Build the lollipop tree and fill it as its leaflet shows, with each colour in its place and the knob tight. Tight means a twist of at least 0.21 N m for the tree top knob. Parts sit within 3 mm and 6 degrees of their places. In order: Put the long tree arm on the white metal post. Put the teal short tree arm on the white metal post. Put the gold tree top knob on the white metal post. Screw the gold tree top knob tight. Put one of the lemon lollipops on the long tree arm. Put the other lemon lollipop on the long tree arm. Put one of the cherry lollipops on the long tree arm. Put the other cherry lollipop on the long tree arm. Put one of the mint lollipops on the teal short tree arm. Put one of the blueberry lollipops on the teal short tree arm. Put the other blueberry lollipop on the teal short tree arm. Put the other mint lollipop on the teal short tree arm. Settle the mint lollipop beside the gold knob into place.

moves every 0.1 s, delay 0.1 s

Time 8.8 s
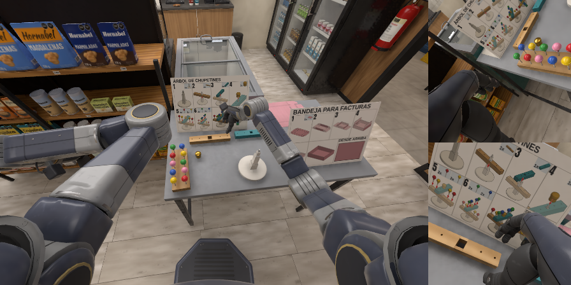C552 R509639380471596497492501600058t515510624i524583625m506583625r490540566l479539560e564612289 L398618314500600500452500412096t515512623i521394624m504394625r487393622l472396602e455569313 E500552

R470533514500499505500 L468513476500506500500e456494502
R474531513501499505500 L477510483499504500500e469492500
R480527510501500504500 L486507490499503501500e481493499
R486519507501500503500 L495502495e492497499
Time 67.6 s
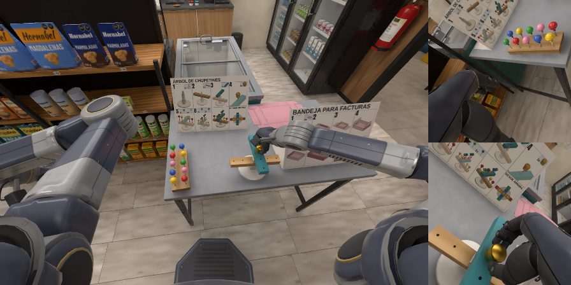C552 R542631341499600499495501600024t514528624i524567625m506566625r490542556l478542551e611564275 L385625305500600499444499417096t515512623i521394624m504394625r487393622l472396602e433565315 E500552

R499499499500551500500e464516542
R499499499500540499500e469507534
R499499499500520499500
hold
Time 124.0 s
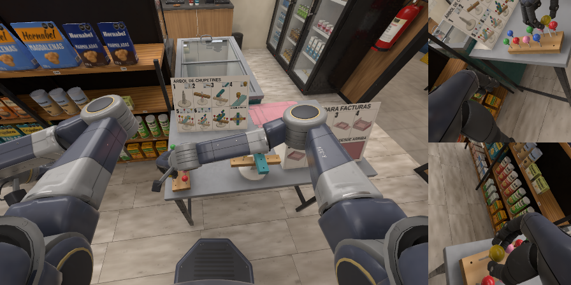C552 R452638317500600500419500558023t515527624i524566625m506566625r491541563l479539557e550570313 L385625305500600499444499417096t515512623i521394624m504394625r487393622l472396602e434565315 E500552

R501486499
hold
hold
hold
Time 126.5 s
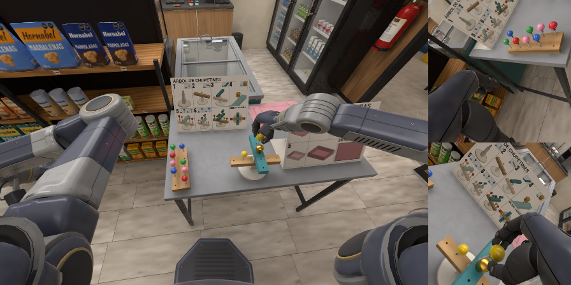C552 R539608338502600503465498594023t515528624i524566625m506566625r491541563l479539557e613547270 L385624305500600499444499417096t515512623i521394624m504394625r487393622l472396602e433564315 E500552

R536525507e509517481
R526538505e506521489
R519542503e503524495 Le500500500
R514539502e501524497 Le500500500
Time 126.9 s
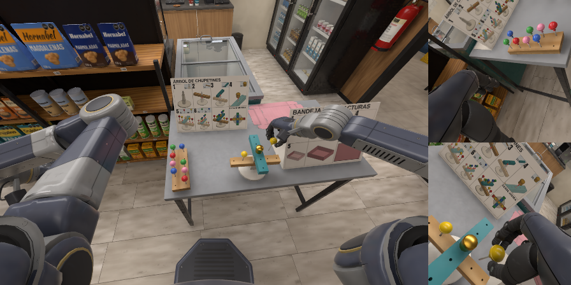C552 R555623341501600503467498595023t515528624i524566625m506566625r491541563l479539557e618556260 L385625305500600499444499417096t515512623i521394624m504394625r487393622l472396602e433564315 E500552

R508530501e500520499
R504521500e499515501
R501510499e499507502
R500503499
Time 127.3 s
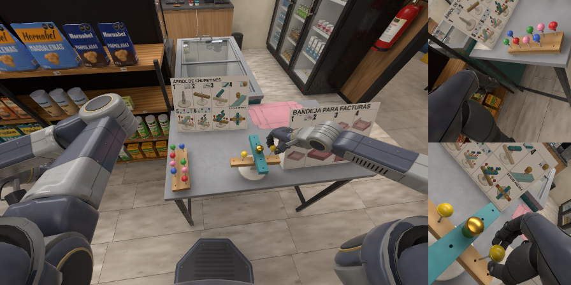C552 R557633341501600503467498595023t515528624i524566625m506566625r491541563l479539557e618562259 L385625305500600499444499417096t515512623i521394624m504394625r487393622l472396602e433564315 E500552

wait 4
R499499499
hold
R499499499
hold
hold
R499499498
R498500498499500499500
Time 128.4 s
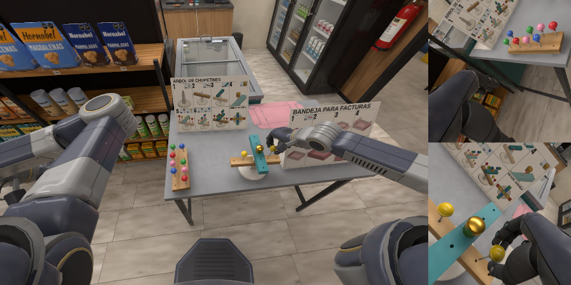C552 R557633342502600503467498595023t515528624i524566625m506566625r491541563l479539557e618563260 L385624305500600499444499417096t515512623i521394624m504394625r487393622l472396602e433564315 E500552

R498501498
R498503498499500499500
R499504498499500500500
R499503498
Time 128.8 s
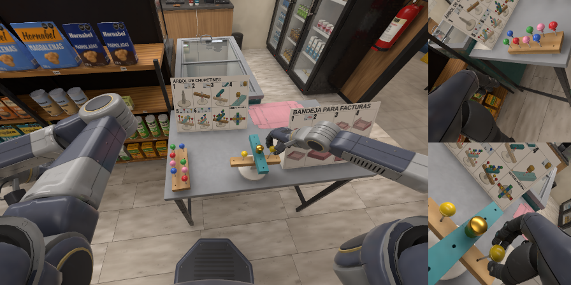C552 R556634341503600501467500595023t515528624i524566625m506566625r491541563l479539557e618563261 L385624305500600499444499417096t515512623i521394624m504394625r487393622l472396602e433564315 E500552

hold
hold
hold
R501501500
R502502500
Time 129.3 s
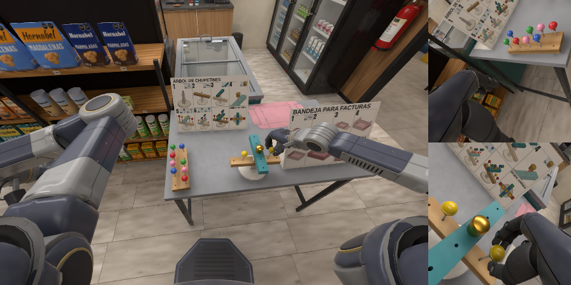C552 R556635341502600501467500595023t515528624i524566625m506566625r491541563l479539557e618563261 L385624305500600499444499417096t515512623i521394624m504394625r487393622l472396602e433564315 E500552

R502503501
R501504501
hold
hold
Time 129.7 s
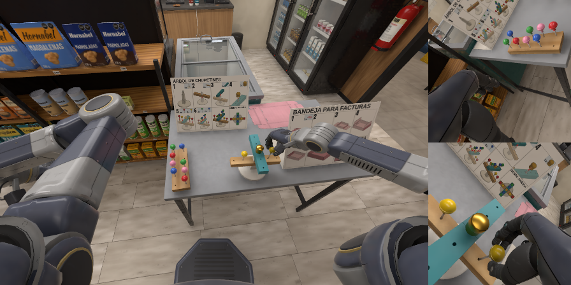C552 R557636342502600501467500595023t515528624i524566625m506566625r491541563l479539557e617564261 L385624305500600499444499417096t515512623i521394624m504394625r487393622l472396602e433564315 E500552

R500499499
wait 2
R500501499
R499502498
R499504498
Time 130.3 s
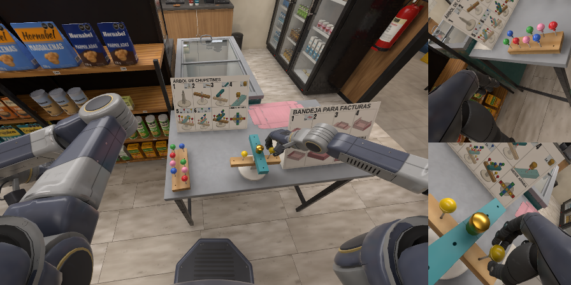C552 R557637342502600501467500595023t515528624i524566625m506566625r491541563l479539557e617565261 L385624305500600499444499417096t515512623i521394624m504394625r487393622l472396602e433564315 E500552

R500505498
R500507499
R499508499
R499506498
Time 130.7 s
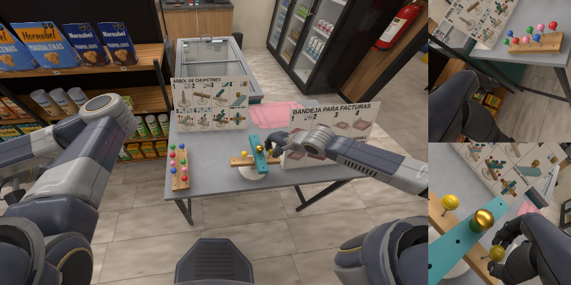C552 R557640341502600501467500595023t515528624i524566625m506566625r491541563l479539557e617567261 L385624305500600499444499417096t515512623i521394624m504394625r487393622l472396602e433564315 E500552

R500503497
hold
R500500498
hold
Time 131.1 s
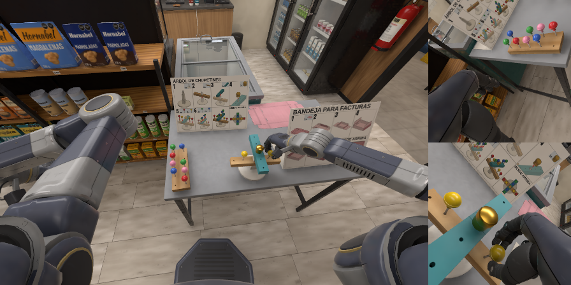C552 R557641341502600501467500595023t515528624i524566625m506566625r491541563l479539557e617568260 L385624305500600499444499417096t515512623i521394624m504394625r487393622l472396602e433564315 E500552

hold
Rt501502500i500499500
Rt500501500
Rt500499500i500501500m500501500
Rt500498500i500502500m500503500
Rt500496500i500504500m500504500
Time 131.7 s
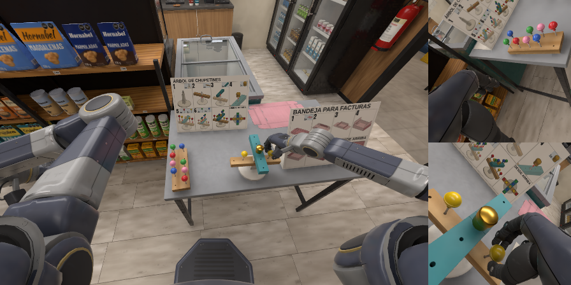C552 R557641341502600501467500595024t515527624i524566625m506566625r491541563l479539557e617568260 L385624305500600499444499417096t515512623i521394624m504394625r487393622l472396602e433564315 E500552

Rt500496500i500505500m500505500
Rr500500502l500500501
Rt500498500l500500502
R500498499
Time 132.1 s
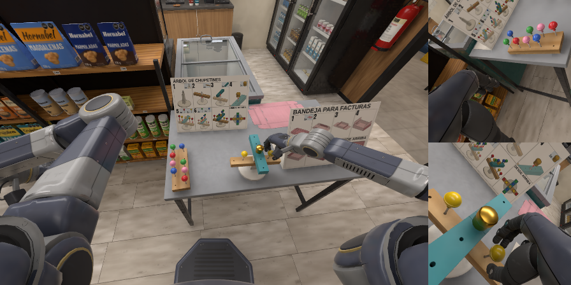C552 R557641341502600501467500595033t515523624i524571625m506571625r491541564l479539557e617568260 L385624305500600499444499417096t515512623i521394624m504394625r487393622l472396602e433564315 E500552

R500490499r500500502l500500502
R500480499e501483502
R499470499e502476501
R497465499e501475502
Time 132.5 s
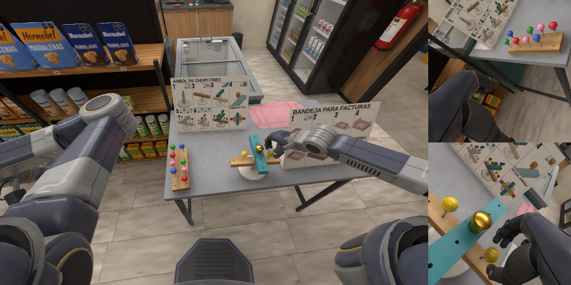C552 R557636341502600501467500595034t515522624i524572625m506572625r491541566l479539560e617565260 L385625305500600499444499417096t515512623i521394624m504394625r487393622l472396602e433564315 E500552

R489468496500498500500
R478473494500495500500
R464484491499492500500
R454494489499490500500e488498529
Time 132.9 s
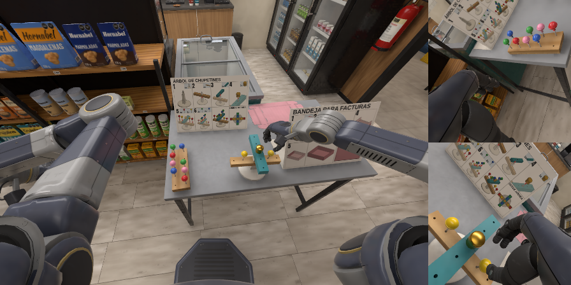C552 R550623340502600502463499593034t515522624i524572625m506572625r491541566l479539560e617556262 L385624305500600499444499417096t515512623i521394624m504394625r487393622l472396602e433564315 E500552

R450500488500489500500e486501532
R450503487500488500500e483507533
R450508487500489501500e481512534
R450512486500491501500e476516535
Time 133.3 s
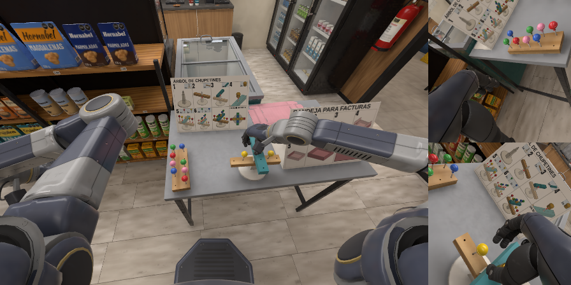C552 R528623335502600501448500585034t515522624i524572625m506572625r491541566l479539560e612557275 L385625305500600499444499417096t515512623i521394624m504394625r487393622l472396602e434564315 E500552

R450514486499492501500e473519535
R450515487500491501500e469518534
R451516487500491500500e467518532
R451516487500491500500e463518530
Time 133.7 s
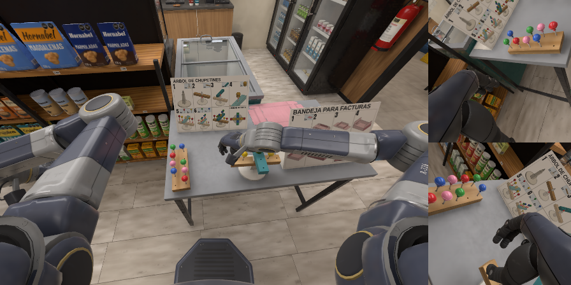C552 R504631329501600500435501576034t515522624i524572625m506572625r491541566l479539560e597566294 L385624305500600499444499417096t515512623i521394624m504394625r487393622l472396602e434564315 E500552

R451516487500491501500e461519526
R451517487500492501500e461518523
R451516488500492501500e457515521
R451515489500491501500e456513518
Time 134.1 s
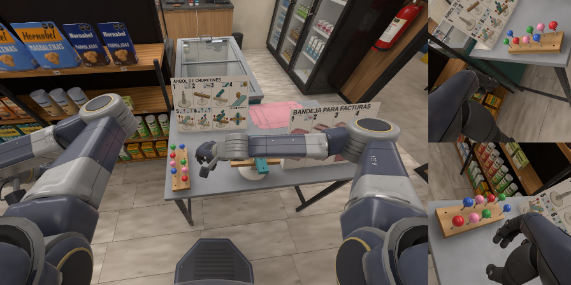C552 R484638325501600500427501568034t515522624i524572625m506572625r491541566l479539560e584572302 L385625305500600499444499417096t515512623i521394624m504394625r487393622l472396602e434564315 E500552

R455515489500492501500e460513513
R462514489500493501500e465511509
R473513491501495501500
R484511493501497500500
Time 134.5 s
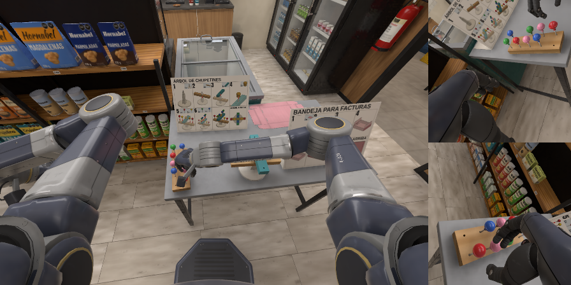C552 R466644320500600499420501559034t515522624i524572625m506572625r491541566l479539560e566577309 L385625305500600499444499417096t515512623i521394624m504394625r487393622l472396602e434564315 E500552

R493506496
hold
hold
hold
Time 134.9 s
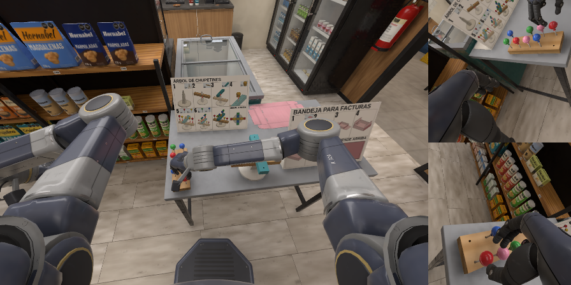C552 R463647320501600500419501558034t515522624i524572625m506572625r491541566l479539560e561579309 L385624305500600499444499417096t515512623i521394624m504394625r487393622l472396602e434564315 E500552

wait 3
R502499499
hold
hold
R501500499
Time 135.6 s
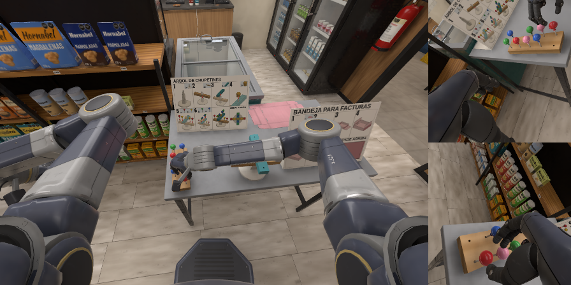C552 R463646320501600500419500558034t515522624i524572625m506572625r491541566l479539560e562579309 L385624305500600499444499417096t515512623i521394624m504394625r487393622l472396602e434564315 E500552

R501501499
R501506498
R502511498500500501500
R502513499
R502513500
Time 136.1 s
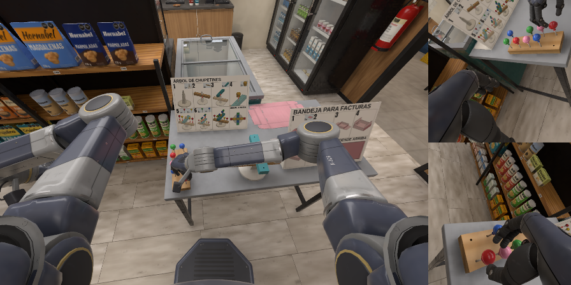C552 R463650319500600500419500558034t515522624i524572625m506572625r491541566l479539560e562582308 L385624305500600499444499417096t515512623i521394624m504394625r487393622l472396602e434564315 E500552

R501513499
R501512498
R501507498
Re498497501
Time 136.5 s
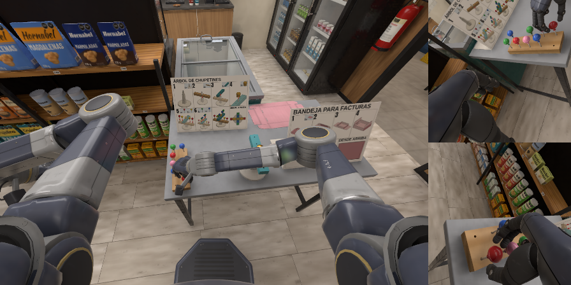C552 R463655319500600500419500558034t515522624i524572625m506572625r491541566l479539560e562585307 L385624305500600499444499417096t515512623i521394624m504394625r487393622l472396602e434564315 E500552

hold
hold
R500500499t500504500i500496500m500496500
Rt500505500i500495500m500495500
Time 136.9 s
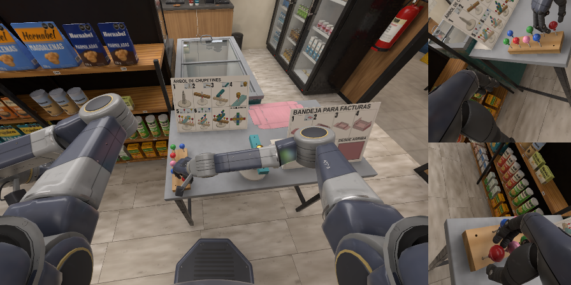C552 R463656319500600500419500558034t515522624i524572625m506572625r491541566l479539560e562585308 L385625305500600499444499417096t515512623i521394624m504394625r487393622l472396602e434564315 E500552

R500500499i500495500m500495500
Rt500501500i500499500m500499500
Rt500502500i500499500m500499500r499500499l500500499
Ri500499500m500498500r499500498l500500498
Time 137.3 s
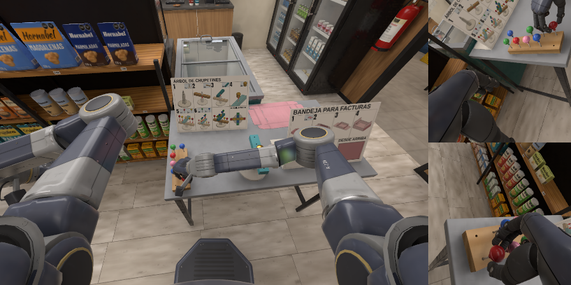C552 R463656319500600500419500558025t515526624i524567625m506567625r491541566l479539560e561585308 L385625305500600499444499417096t515512623i521394624m504394625r487393622l472396602e434564315 E500552

Rr500500497
R501500498t500503499i500498499m500498499l501500498
Rm500498499
R502499497
R501496498
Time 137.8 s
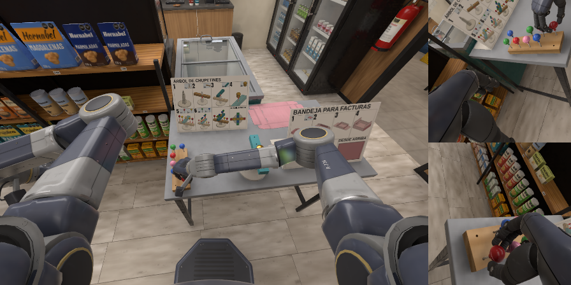C552 R463656319500600500419500558023t515527624i524566625m506566625r490541563l479539557e561585307 L385625305500600499444499417096t515512623i521394624m504394625r487393622l472396602e434564315 E500552

R501493499t500503500
R501488500
R501483500
R500477499
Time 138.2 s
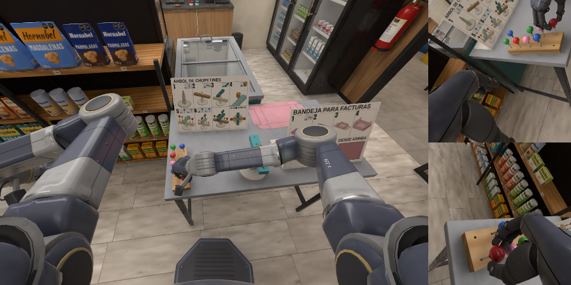C552 R463653319500600500419500558023t515527624i524566625m506566625r490541563l479539557e562584308 L385625305500600499444499417096t515512623i521394624m504394625r487393622l472396602e434564315 E500552

R500471498
R501466499e502478506
R502466498e502476506
R502473498
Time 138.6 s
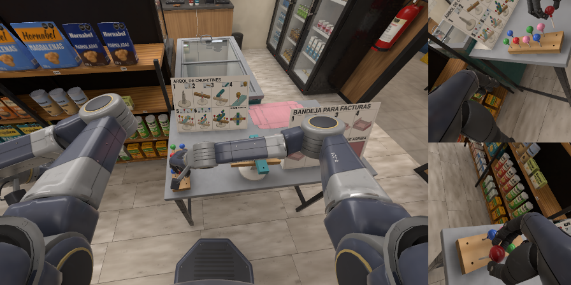C552 R463639319500600500419500558023t515527624i524566625m506566625r490541563l479539557e563577310 L385625305500600499444499417096t515512623i521394624m504394625r487393622l472396602e434564315 E500552

R501481499
R501490500
hold
hold
